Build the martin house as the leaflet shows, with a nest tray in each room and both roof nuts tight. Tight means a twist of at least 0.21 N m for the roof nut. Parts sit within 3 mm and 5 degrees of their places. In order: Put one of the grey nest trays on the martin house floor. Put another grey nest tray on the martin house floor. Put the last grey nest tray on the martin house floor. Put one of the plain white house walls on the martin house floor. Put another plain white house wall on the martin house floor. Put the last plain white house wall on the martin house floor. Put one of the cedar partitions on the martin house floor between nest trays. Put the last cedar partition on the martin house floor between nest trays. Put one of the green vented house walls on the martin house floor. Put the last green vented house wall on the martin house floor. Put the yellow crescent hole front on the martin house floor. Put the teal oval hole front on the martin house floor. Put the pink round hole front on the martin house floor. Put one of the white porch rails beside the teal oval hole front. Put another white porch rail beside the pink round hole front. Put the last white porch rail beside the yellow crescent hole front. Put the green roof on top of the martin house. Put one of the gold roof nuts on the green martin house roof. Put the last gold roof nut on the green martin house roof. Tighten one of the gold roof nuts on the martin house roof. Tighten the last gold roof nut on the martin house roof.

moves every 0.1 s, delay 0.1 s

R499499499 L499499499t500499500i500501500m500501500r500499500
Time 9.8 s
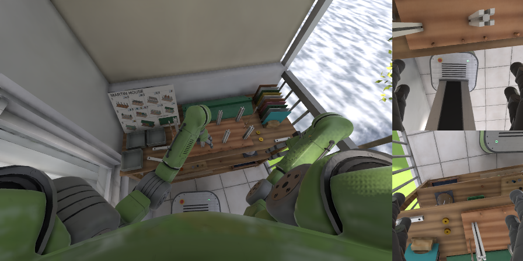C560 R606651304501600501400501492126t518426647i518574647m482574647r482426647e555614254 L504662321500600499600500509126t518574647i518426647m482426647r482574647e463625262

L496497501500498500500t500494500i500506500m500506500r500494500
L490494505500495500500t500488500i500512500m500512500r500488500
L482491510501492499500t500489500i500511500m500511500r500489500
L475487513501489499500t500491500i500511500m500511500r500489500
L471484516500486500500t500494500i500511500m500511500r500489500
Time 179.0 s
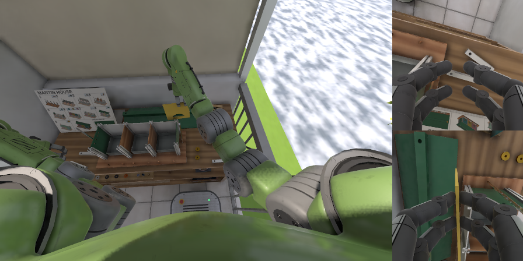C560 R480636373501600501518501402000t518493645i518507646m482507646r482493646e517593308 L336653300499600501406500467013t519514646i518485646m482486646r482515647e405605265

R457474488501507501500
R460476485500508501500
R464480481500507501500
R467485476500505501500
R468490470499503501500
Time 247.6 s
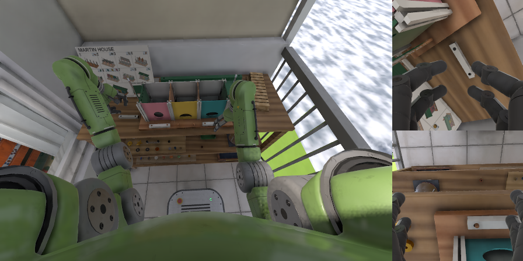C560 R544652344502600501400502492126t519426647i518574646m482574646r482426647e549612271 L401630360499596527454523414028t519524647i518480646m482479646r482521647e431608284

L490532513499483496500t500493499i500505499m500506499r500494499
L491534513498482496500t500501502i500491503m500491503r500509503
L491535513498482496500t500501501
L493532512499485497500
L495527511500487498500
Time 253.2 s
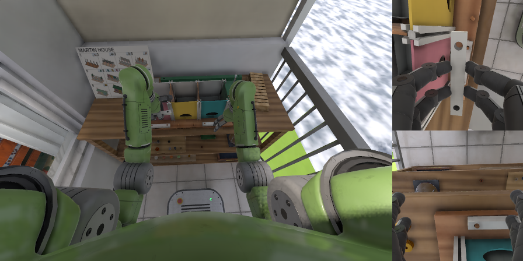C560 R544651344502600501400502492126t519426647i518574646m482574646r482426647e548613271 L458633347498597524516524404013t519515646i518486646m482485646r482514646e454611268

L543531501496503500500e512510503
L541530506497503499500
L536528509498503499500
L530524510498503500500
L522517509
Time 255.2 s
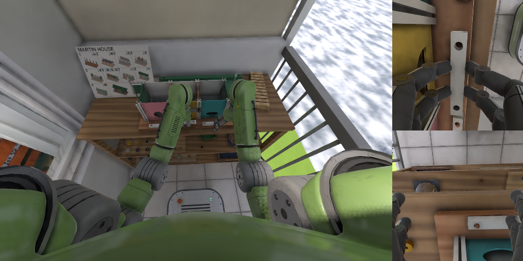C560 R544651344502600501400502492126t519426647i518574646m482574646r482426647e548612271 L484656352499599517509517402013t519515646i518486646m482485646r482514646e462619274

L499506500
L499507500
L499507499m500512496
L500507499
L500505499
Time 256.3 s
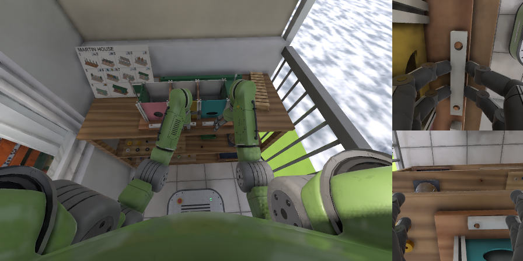C560 R544651344502600501400502492126t519426647i518574646m482574646r482426647e548612271 L484661353499599517509517402015t519516646i518485646m482485646r482515646e462621274

Lt500501500i500498500m500498500r500501500
Lt500502500i500498500m500498500r500502500
Lt500503500i500497500m500497500r500503500
Lr500503500
Lt500502500i500497500m500497500r500503500
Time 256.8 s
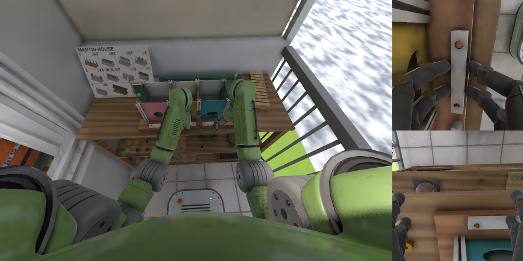C560 R544651344502600501400502492126t519426647i518574646m482574646r482426647e548612271 L484660353499599517509517402021t519519646i518482646m482482646r482519647e462621274

L500498499
L500497498t500503500i500497500m500497500r500503500
Li500497500m500497500
Lr500502500
hold
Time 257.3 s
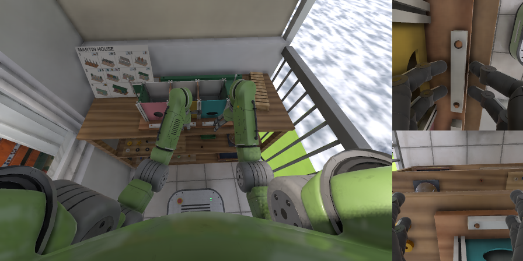C560 R544651344502600501400502492126t519426647i518574646m482574646r482426647e548612271 L484660352499599517509517402028t519522646i518478646m482478646r482522647e462621274

Lt500501500
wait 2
R501493502502498500500t500506500i500494500m500494500r500506500 L500491500
R503485506504495500500t500511500i500489500m500488500r500511500 L500482500
R505477509506491500500t500511500i500488500m500488500r500511500 L501475499
R507472512507488499500t500509500i500489500m500488500r500511500 L502471496t500503501i500495501m500495501r500504500
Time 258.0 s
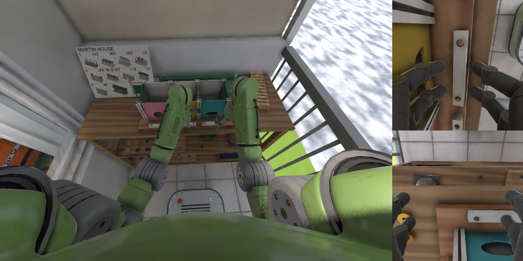C560 R545647346501600505401502487114t519435647i518565647m482565647r482435647e548611272 L484655353499599517509517402030t519524646i518477646m482477646r482523647e462620275

R507467516509486499500t500506500i500489500m500488500r500511500 L503465489500499500500t500509500i500490500m500490500r500509500
R505463520510485498500t500505500i500489500m500488500r500511500 L503461485501499500500t500509500r500509500
R502462520509485497500t500505500i500489500m500488500r500511500 L503461489501500500500i500494500m500494500
R498464519508486497500t500507500i500489500m500488500r500511500e499489517 L502463496501500499500
R493471518506486497500t500508500i500489500m500488500r500511500e498493518 L499466504e501485503
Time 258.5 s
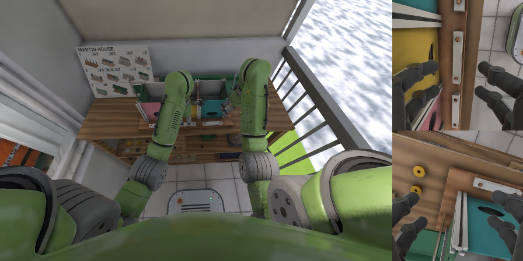C560 R548628356501598521408509462087t519445647i518549647m482547647r482451647e549604277 L486636348499598519510519402049t519533646i518468646m482468646r482532647e463611274

R487478517504487497500t500509500i500488500m500488500r500511500 L497470511
R477483514502486497500t500509500i500489500m500495500r500510500 L495473518
R470486512501485496500t500509500i500495500m500495500r500505500 L491476521
R467489512499484496500t500508500i500496500r500504500 L484481522499500500500
R469491513497483496500t500502500m500499500 L477485523498500500500
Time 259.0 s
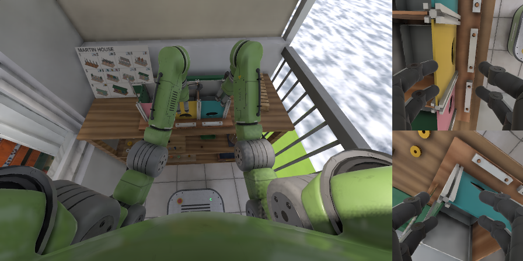C560 R537619365501597526423517439059t519459647i518535647m482535647r482465647e545599285 L483622356500598518510518402050t519533646i518467647m482467647r482533647e464599282

R476494515496484497500t500506499i500488498m500489498r500513498 L468489526496500500500
R484496517496485497500t500502500i500499500m500499500r500501500 L462492527496500500500
R493496521495486498500t500502500i500501500m500501500r500499500 L463495523496500501500
R500495526495487498500t500503500i500505501r500495501 L468497518497500501500
R508496534494486499500i500503500 L477498513498500501500
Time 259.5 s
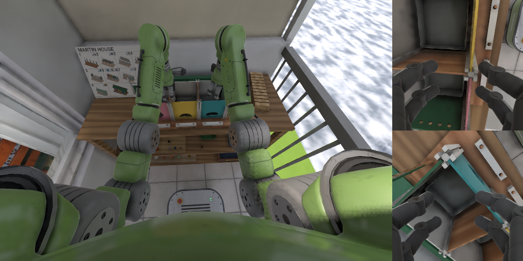C560 R528616375500599516445514418051t519464647i518531647m482531646r482469647e540588296 L465617370499600510510510401050t519533646i518467647m482467647r482533647e459588295

R514497540493485499500r500499500 L485498508
R517497541494487500500 L492498504
R518497536496490500500 L497499500500500500500
R515497526498492500500 L500499498
R511497516499495500500e505489520
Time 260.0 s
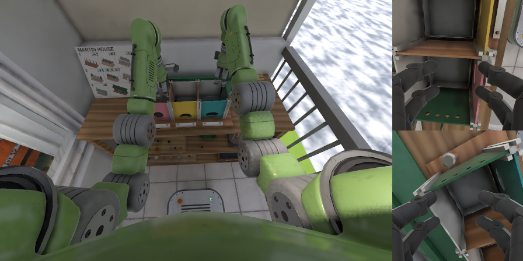C560 R536615395500600503466502406050t519467647i518533647m482532646r482467647e542572318 L459617373499600508510508401050t519533646i518467647m482467647r482533647e455586299

R506498507500498500500e503498512
hold
R501499499
hold
hold
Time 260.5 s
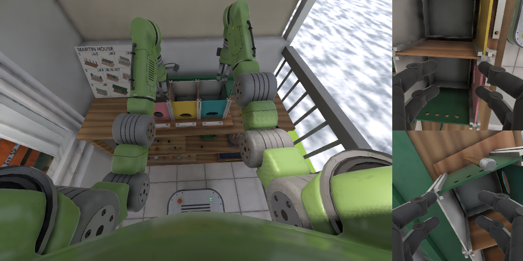C560 R538614399499600502469502405050t519467647i518533647m482532646r482467647e543568324 L460616373499600508510508401050t519533646i518467647m482467647r482533647e455585299

hold
R499500497
hold
hold
hold
B502498500
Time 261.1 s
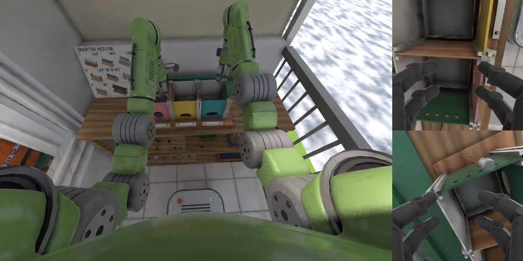C560 R537614398499600502469502405050t519467647i518533647m482532646r482467647e543569323 L460616373499600508510508401050t519533646i518467647m482467647r482533647e455585299

R500499498 B509494500
B518488500
B527482500
B534477500
B540474500
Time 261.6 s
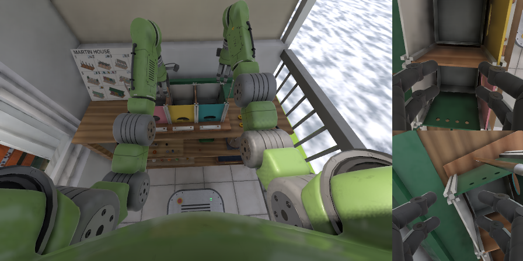C559 R538614399500600502469502405050t519467647i518533647m482532646r482467647e543569323 L460616374499600508510508401050t519533646i518467647m482467647r482533647e455585299

B545471499
B546469499
B545470500
B543472500
B538475500
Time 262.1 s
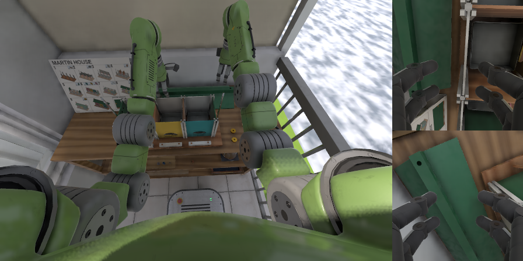C560 R537614398499600502469502405050t519467647i518533647m482532646r482467647e541569321 L459616373499600508510508401050t519533646i518467647m482467647r482533647e454585296

B532479500
B525484500
B516490500
hold
hold
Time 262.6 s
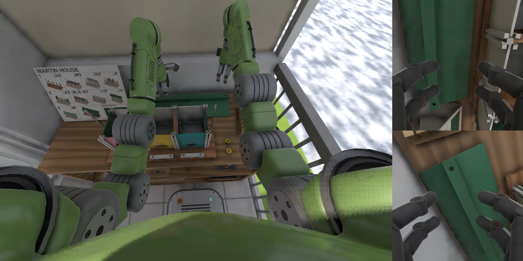C560 R537615397499600502469501405050t519467647i518533647m482532646r482467647e542569322 L459616372499600508510508401050t519533646i518467647m482467647r482533647e455585297

hold
R499505496500497500500 L494503501500500500500 B500500500
R500515499500494500500 L490511508499500500500e495502509
R499523500500491500500 L486517513498500500500e493500510
R497528498500489500500e499511500 L481520515498500500500e491502512
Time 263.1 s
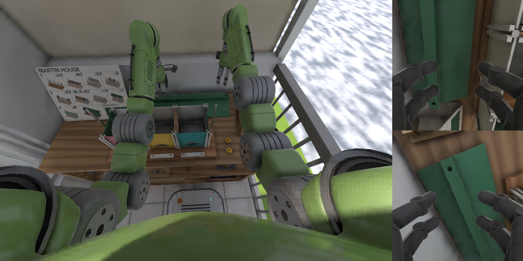C560 R537620398499600502477502403050t519467647i518533647m482532646r482467647e543573323 L456620376499600506510506401050t519533646i518467647m482467647r482533647e453585301

R496532497500486500500e499504499 L475524516499501500500e489507516
R495534497501485500500 L472527518499501500500
R495532497501486500500 L472529519498500500500
R497527498500488500500 L473528519
R499520499500491500500 L477525518499500500500
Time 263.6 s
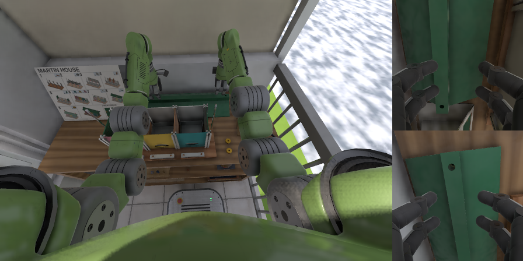C560 R535637398499600501503501400050t519467647i518533647m482532646r482467647e542579321 L442635386499600501509501400050t519533646i518467647m482467647r482533647e447588311

R499514498500494500500 L481520515
R499506498 L485513510
L489508505501501501500
L495503502
Re501515502 L499501499500500500500
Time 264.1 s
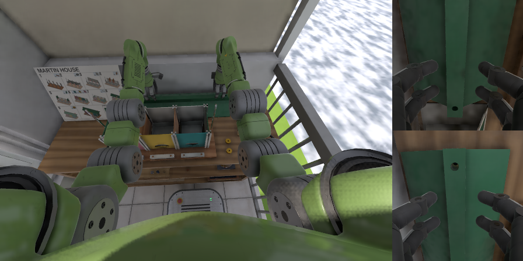C560 R535641398499600501508501400050t519467647i518533647m482532646r482467647e542581321 L434643392499600500509500400050t519533646i518467647m482467647r482533647e444587316

Re501514502
L500499499
hold
hold
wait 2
R502504499 L501503499
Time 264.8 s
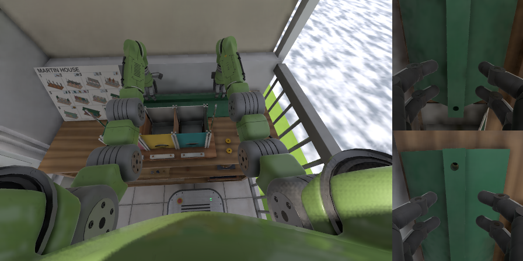C560 R535641398499600501508501400050t519467647i518533647m482532646r482467647e542584321 L434643392499600500509500400050t519533646i518467647m482467647r482533647e443587316

R503508499 L502508499
R502509499 L502511499
R501510499501500501500 L501512498
R501512499 L501512498
R501513499 L500511499
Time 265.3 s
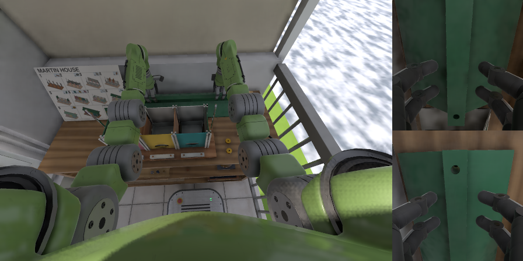C560 R535646398498600501508502400050t519467647i518533647m482532646r482467647e542587321 L435648392499600499509500400050t519533646i518467647m482467647r482533647e444590316

R500511499 L500509499
R500510498 L500506499
R500505498 L500503498
hold
hold
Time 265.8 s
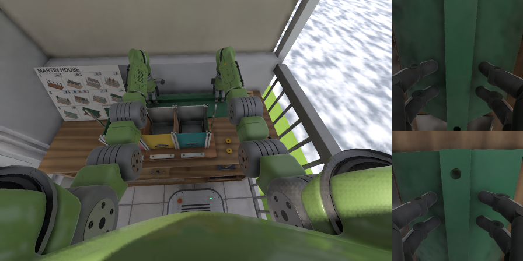C560 R535651398498600502508502400050t519467647i518533647m482532646r482467647e542589321 L435652392499600500509500400050t519533646i518467647m482467647r482533647e444591316

Rt500503500i500497500m500498500r500503500 Lt500498500i500503500m500503500r500497500
Rt500509500i500492500m500492500r500509500 Lt500492500i500508500m500509500r500491500
Rt500512500i500488500m500488500r500512500 Lt500488500i500512500m500512500r500488500
Rt500511500i500488500m500488500r500511500 Lt500488500i500511500m500511500r500489500
Rt500506498i500491498m500491498r500509497 Lt500494499i500509498m500509498r500491498
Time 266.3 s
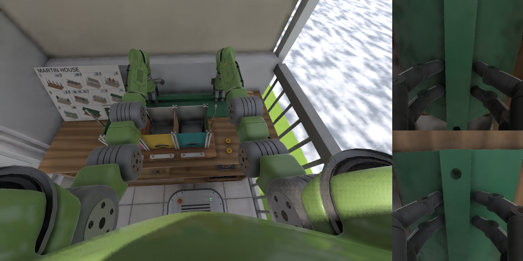C560 R535651398498600502508502400031t519477647i518524647m482524646r482476647e542589321 L435652392499600500509500400031t519524646i518476647m482476647r482524647e443591316

Rt500513495i500481493m500482493r500520492 Lt500487495i500520492m500520492r500479492
Rt500519491i500474488m500474488r500528487 Lt500479491i500530486m500530486r500469486
Rt500518493i500476490m500476490r500526489 L501498498t500482492i500527488m500527488r500472487
R501498497t500518493i500476490m500476490r500526489 Lt500483493i500525489m500526489r500474488
Ri500475489m500475489 Lm500525489r500474489
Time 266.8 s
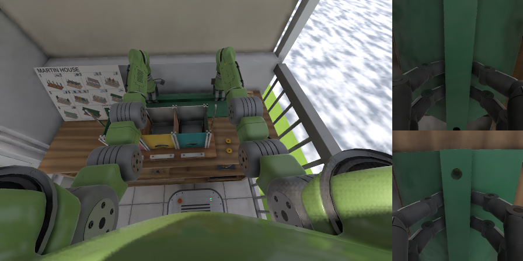C560 R535651398498600502508502400024t519480646i518520646m482520645r482480646e543590321 L435653392499600500509500400024t519520646i518480646m482480646r482520646e444591316

R501497498 L501497498r500475489
R500494499 L500493498i500524490
R500489499 L500489497
R500486498 L500486497
R500486497 L500487498
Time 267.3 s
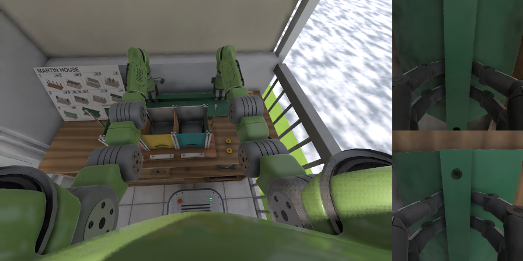C560 R535649398498600502508502400024t519480646i518520646m482520645r482480646e542589321 L435650392499600500509500400024t519520646i518480646m482480646r482520646e444591316

R501490498 L500489499
hold
hold
hold
hold
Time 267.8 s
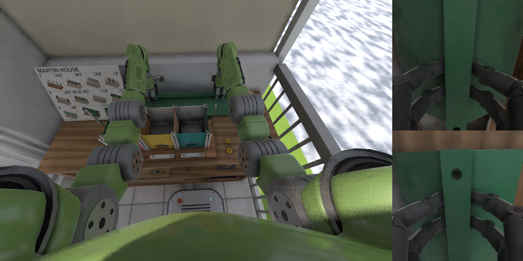C560 R535647398498600502508502400024t519480646i518520646m482520645r482480646e542587321 L435648392499600500509500400024t519520646i518480646m482480646r482520646e444589316

R500497497
L499497496
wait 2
R501498498
hold
Lt500484494m500524490
R501497497 L500497497
R501496497 L500495497
